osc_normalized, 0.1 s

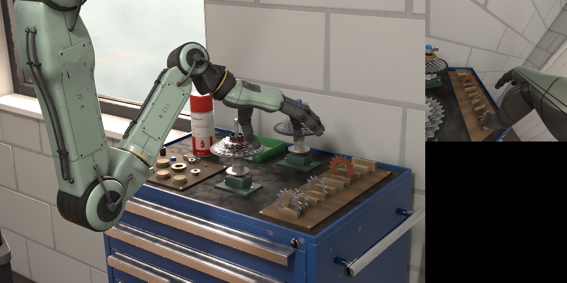R 546 93 169, 28 7 -96, 85 -47 22, 98, tips 19 20 149, 28 112 150, 5 161 140, -19 155 133. Base. Camera -190 -1109 656, 42 85 -33, 89 -46 -5

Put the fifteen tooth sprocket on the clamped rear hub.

[0.000, -0.033, -0.026, 0.045, -0.020, -0.092, -0.70, 0.000, 0.000, 0.000, 0.000, 0.000, 0.000, 0.000, 0.000, 0.000, 0.000, 0.000, 0.000, 0.000, 0.000, 0.000]
